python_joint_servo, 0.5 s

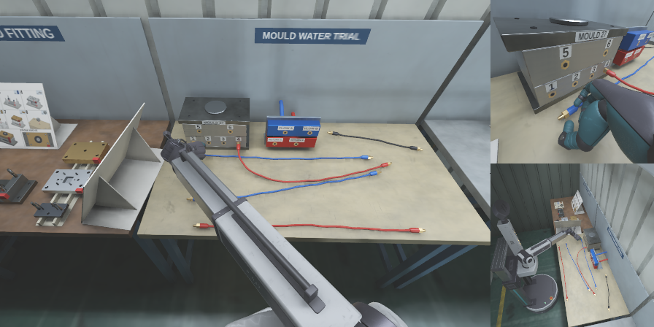R joints -37 80 259 -43 -59 120, 782 428 45, 40 34 -85, 57 -82 -5, 15, tips 17 24 104, 17 71 105, 6 36 86, -8 32 78, -18 32 70. Torso joints 695. Base. Camera 32 175 822, 66 1 -75, 2 -100 0
arm.servo_j([-0.654, 1.393, 0.259, -0.744, -1.035, 2.097])
arm.gripper.move(0.015)
arm.move_thumb(0.017, 0.024, 0.104)
arm.move_index(0.017, 0.071, 0.105)
arm.move_middle(0.006, 0.036, 0.086)
arm.move_ring(-0.008, 0.032, 0.078)
arm.move_little(-0.018, 0.032, 0.070)
torso.move(0.695)
base.move(0.000, 0.000, 0.000)

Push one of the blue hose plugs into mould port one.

arm.servo_j([-0.658, 1.376, 0.262, -0.750, -1.015, 2.113])
arm.move_ring(-0.008, 0.031, 0.078)
